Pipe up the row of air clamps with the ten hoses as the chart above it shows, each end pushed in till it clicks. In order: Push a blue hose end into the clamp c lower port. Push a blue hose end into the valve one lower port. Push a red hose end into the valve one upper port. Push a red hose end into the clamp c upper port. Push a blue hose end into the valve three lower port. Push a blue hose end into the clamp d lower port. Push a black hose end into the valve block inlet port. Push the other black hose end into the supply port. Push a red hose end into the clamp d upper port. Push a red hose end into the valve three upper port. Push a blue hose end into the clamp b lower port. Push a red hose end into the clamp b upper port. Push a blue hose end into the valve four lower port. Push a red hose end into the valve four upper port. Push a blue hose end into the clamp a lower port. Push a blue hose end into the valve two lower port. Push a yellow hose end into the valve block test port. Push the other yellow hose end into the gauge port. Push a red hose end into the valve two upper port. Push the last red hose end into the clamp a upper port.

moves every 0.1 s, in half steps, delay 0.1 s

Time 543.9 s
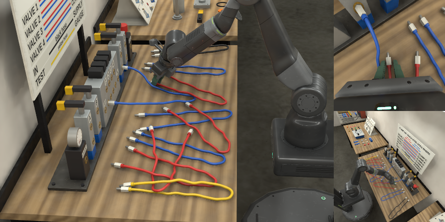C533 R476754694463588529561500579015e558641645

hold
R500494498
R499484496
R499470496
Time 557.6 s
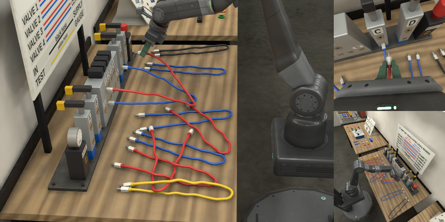C533 R463724700453588510521500598013e564639648

R459502497500480502500
R474504500
R488502498
R496500499
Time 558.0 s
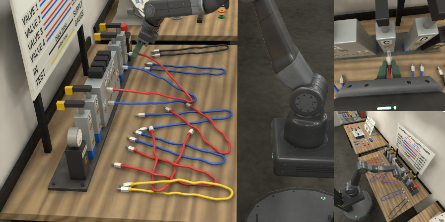C533 R457725700451587506512500599013e560641650

hold
hold
hold
hold
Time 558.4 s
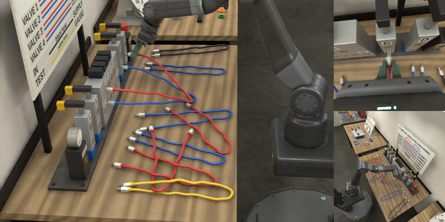C533 R456725700451587506513500599013e559642650

hold
R496500499
R490500499500498502500
R488498502
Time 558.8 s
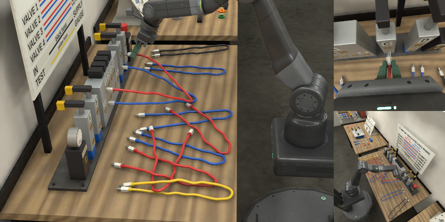C533 R455725700451587506512500599013e558642650

R490498501
R490500501
R488502500
R486502500
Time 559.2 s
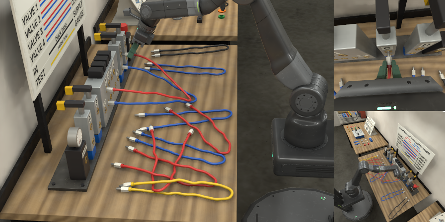C533 R452726700451587506512500599013e556644651

R484498500
R480498503
R476498503
R478498501
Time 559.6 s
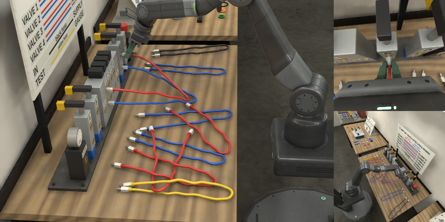C533 R449726701451587505512500599013e553646652

R478498501
hold
hold
R496498501
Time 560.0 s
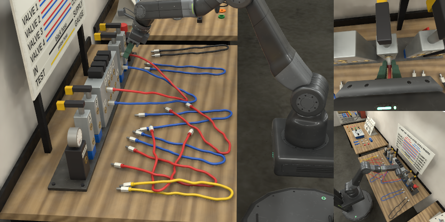C533 R449725701453588505512500599013e552646652

R506498499
R508498499
R508496497500500502514
R506496497500500500512
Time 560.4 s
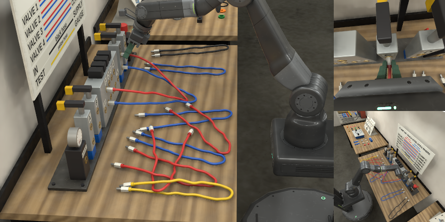C533 R449726701450587506512500599013e554645651

hold
hold
hold
hold
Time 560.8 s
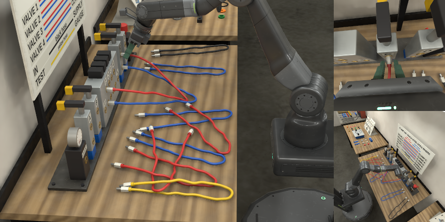C533 R450725701451587506512500599025e554645651

R502498500
R506490499
R512478498
R520464497
R529456502500502500504
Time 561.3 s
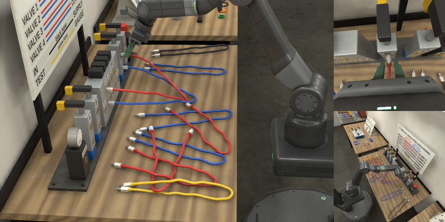C533 R450723701451587506512500599025e555644651

R544468528500508500500
R556488555500514500500
R556508571500516500500
R552524574500516500497
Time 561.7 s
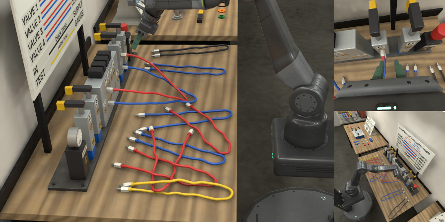C533 R460718709451587509519500598029e563640653

R543548563500514500500
R534566546500512498500
R522566531502508498500
R515554522502506500500
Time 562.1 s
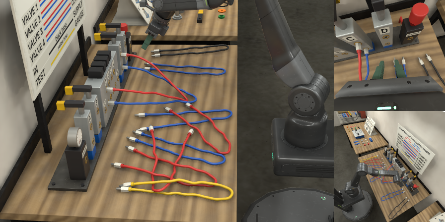C533 R468727720452587513527501596027e562642657

R510534515
R508520511500504500500
R503508506
hold
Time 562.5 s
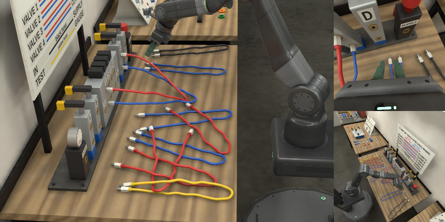C533 R470736725453587515531500595026e560644660

hold
hold
hold
R500508498500498500506
R500522498500496502500
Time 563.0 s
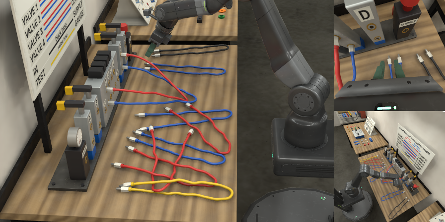C533 R470737725453587515531500595026e559644660

R497540496500492502500
R499552496500492502500
R500556498502492502500
R500550500
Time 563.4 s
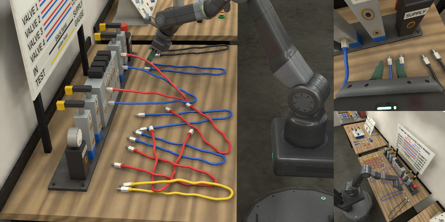C533 R469748725451586513525500597032e556647663

R500538500500498502500
R500524498
R502510498
R502502498
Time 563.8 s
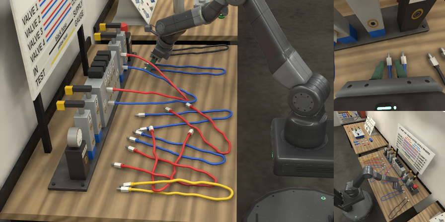C533 R469754725450586512524500597032e554649665

hold
R502498498500500500468
hold
hold
hold
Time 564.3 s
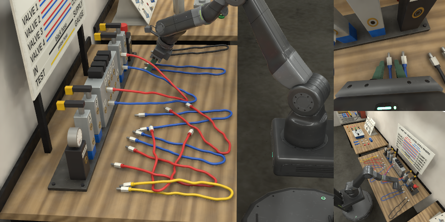C533 R469754725450586512524500597015e553650665

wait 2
R500496500
R500486498
R501474496
R501460496
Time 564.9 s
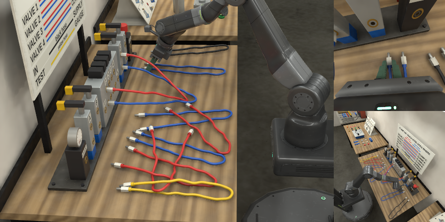C533 R469752725450586512524500597015e554649664

R502454500
R502460500
R502470498
R501484496
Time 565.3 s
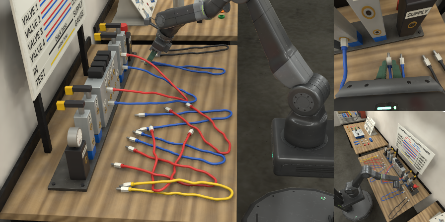C533 R469744725450586512524500597015e557646663

R500492498
hold
hold
R502496498
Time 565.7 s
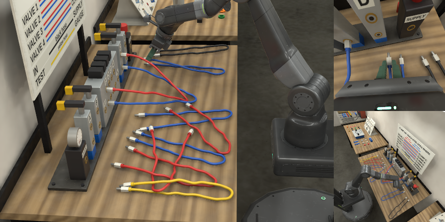C533 R469743724450586512524500597015e557646662

hold
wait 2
R505488489500494500500
R507474479500486502500
R512458468501478504500
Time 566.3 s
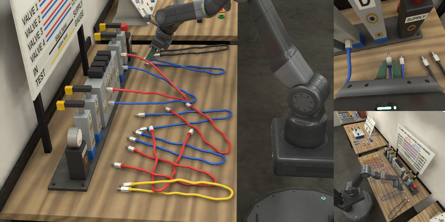C533 R469742724450586512523500597015e558646662

R516448457501470506500
R520436441501462506500
R522430426501458506500
R521434414499460506500
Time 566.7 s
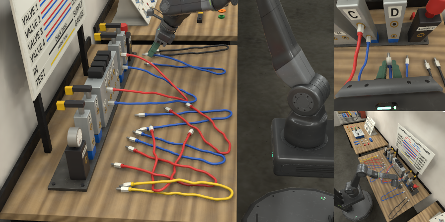C533 R473730713445584499498500600015e569638656

R517446405499464506500
R514460393499472504500
R513468385499480504500
R511476386498484502500
